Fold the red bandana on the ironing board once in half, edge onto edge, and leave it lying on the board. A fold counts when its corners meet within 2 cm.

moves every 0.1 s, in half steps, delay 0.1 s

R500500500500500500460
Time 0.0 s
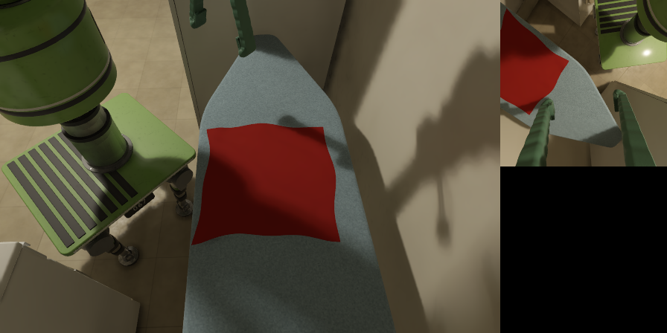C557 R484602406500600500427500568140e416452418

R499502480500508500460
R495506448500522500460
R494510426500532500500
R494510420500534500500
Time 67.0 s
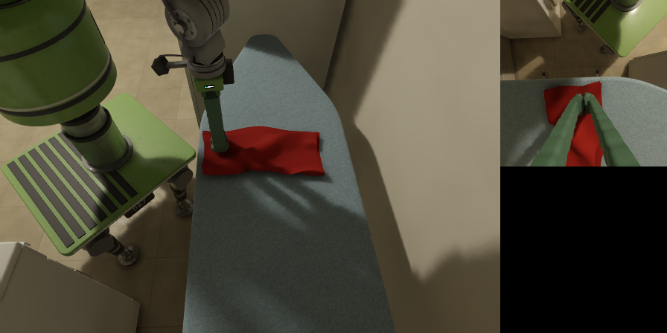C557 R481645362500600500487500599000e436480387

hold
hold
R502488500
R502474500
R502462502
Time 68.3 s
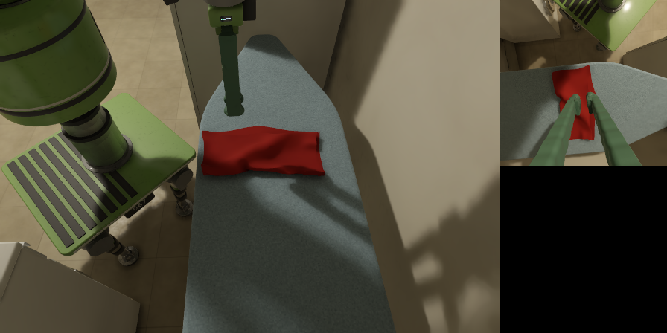C557 R495612368500600499495501600023e429466399

R561480525500506500540
R537492514500504500540
R512498503502500498540
R500500498502500498540
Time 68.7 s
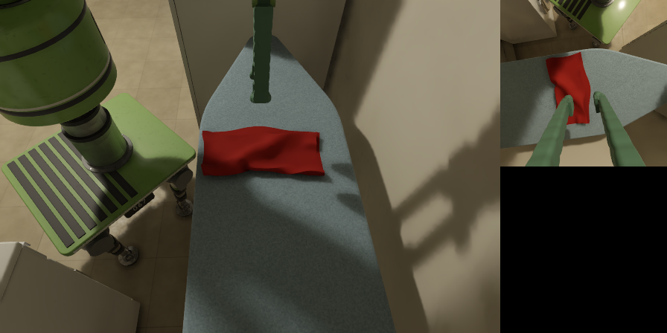C557 R506608372499600499499501600054e433469401

R500500500500500498540
R502502502500500500540
R500500500500500500540
R498500498500500500540
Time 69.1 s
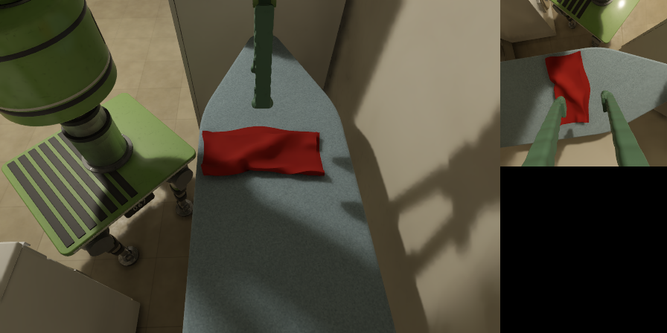C557 R506608372500600500498500600095e433469400

R500500500500500500540
R500500500500500500532
R500500500
hold
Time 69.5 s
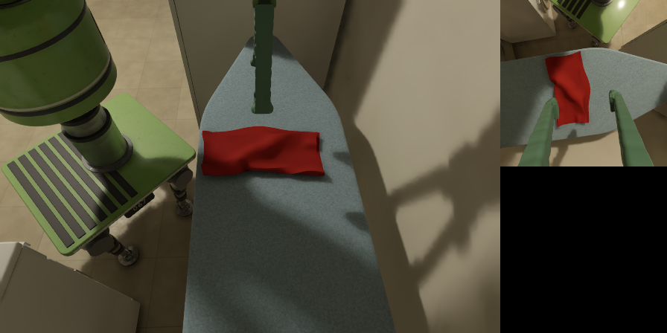C557 R506608372500600500498500600126e432469400

hold
R528512502500502500460
R556524505500502500460
R571536508500502500460
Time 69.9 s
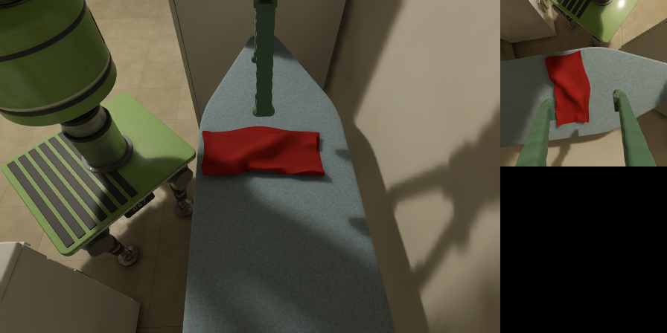C557 R508608372500600500499500600140e434471400

R571540508
R565546509500502498500
R563552509500502496460
R556560507500502496461
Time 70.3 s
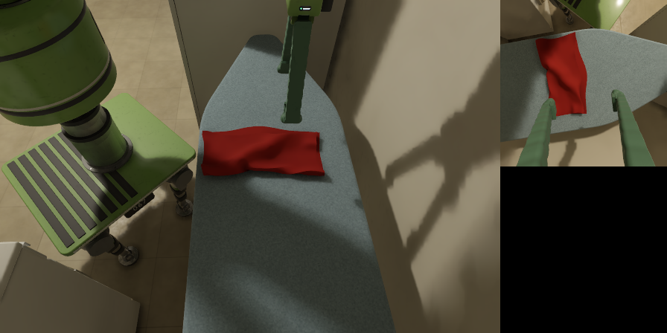C557 R523617374498600500500500600129e445485400

R550562505500502496500
R542568504
R534572504
R524570501498502498500
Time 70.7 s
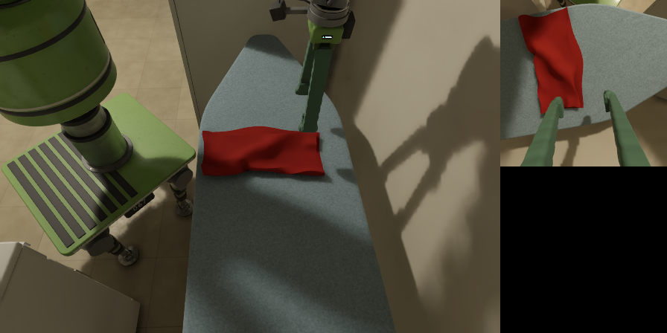C557 R535633375499600501502499600090e456505399

R514560497
R508546498500500496500
R504530496
R501514490
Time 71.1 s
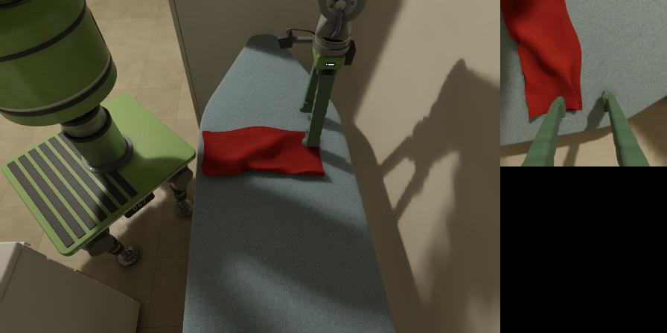C557 R537644375499600500502500600090e458513399

R501504484
R501500480
R501500478
R501500480
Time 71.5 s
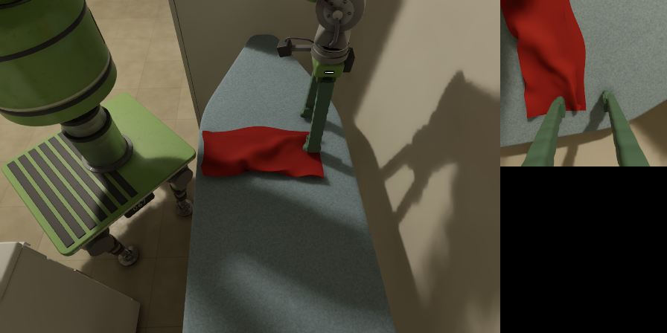C557 R538645371500600500502500600090e458515397

R501500482
hold
R500502496
hold
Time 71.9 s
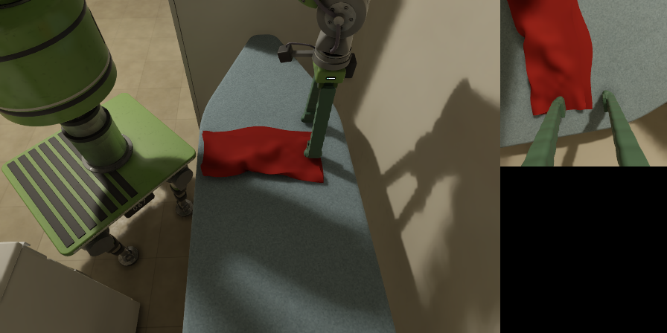C557 R538645368500600500502500600090e458516395

hold
R504500508
R507500516
R509502520
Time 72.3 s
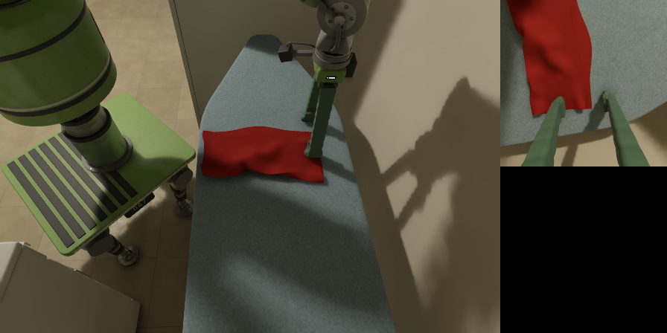C557 R539645370500600500502500600090e458516396

R507500518
R505500510
hold
hold
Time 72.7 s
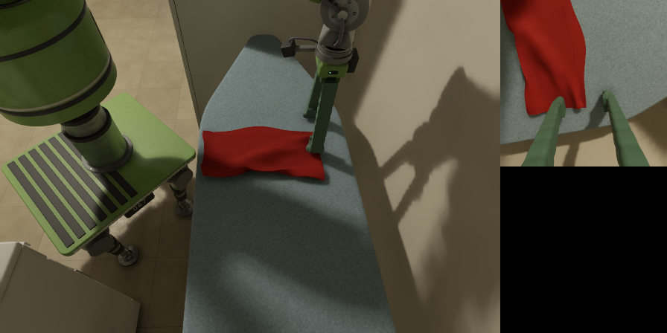C557 R540645372500600500502500600090e459516398

R500500500
R500498502
R500482502
R500464506
R499456516
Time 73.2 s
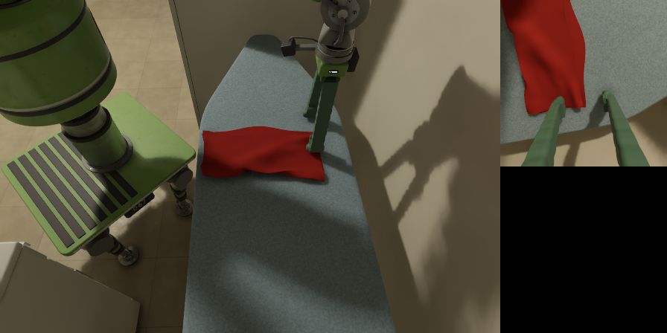C557 R540643372500600500502500600090e458513398

R498460528
R500474536
R500488540
R499496526
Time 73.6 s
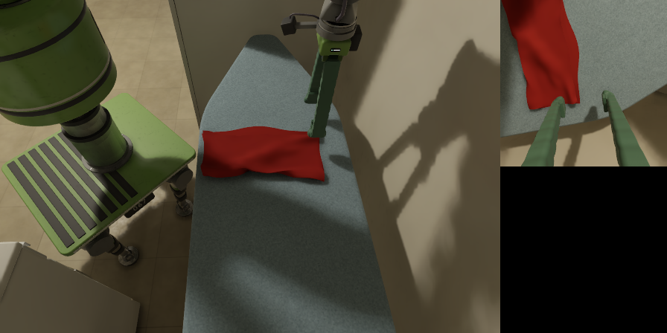C557 R539636379501600500502500600090e457507402

hold
hold
hold
R499512510
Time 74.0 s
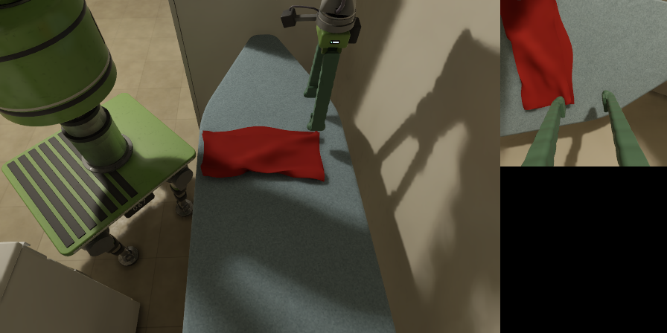C557 R539635381500600500502500600090e457507403

R497526518
R499534514
R500534506
R502530496
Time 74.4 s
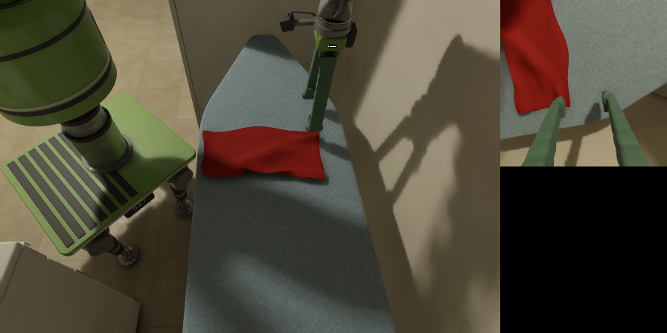C557 R539640384500600500502500600090e458509404

R502526494
R504516500
R504504506
R505500510
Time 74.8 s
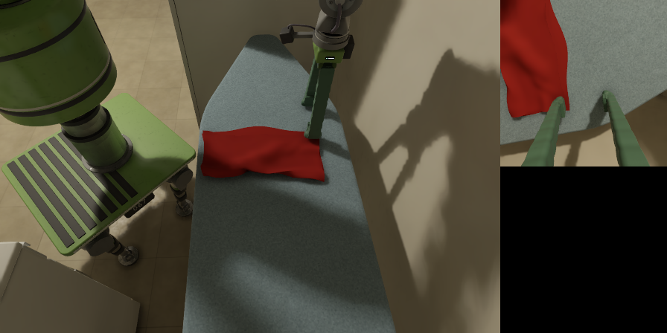C557 R540645383500600500502500600090e459513404

R504500508
R504502504
R502500502
hold
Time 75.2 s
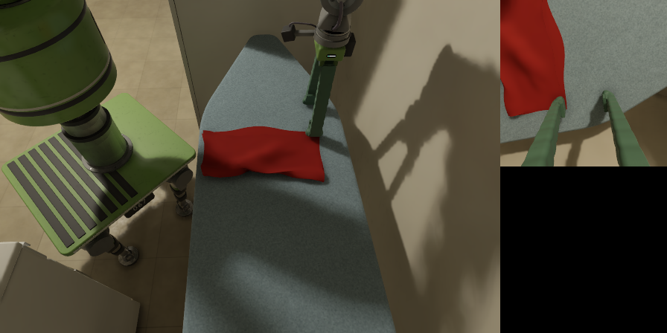C557 R540645385500600500502500600090e460513404

hold
hold
R498480500
R496458500500500500540
